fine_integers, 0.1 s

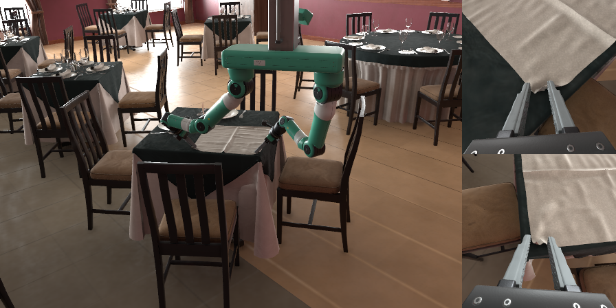R 223 182 772, 8 65 -75, 99 -12 0, 30. L 199 566 772, 52 -31 -80, -51 -86 0, 30. Base. Camera -1861 -416 1757, 85 31 -42, 33 -94 -4
22273,18239,77223,-19216,-17077,-7228,3019,19946,56558,77175,27247,-7531,9137,2964,0,0,0

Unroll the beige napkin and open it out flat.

21799,18135,78445,-19206,-18164,-6207,3019,18942,56625,78453,26998,-8042,9054,2965,-3,-2,0
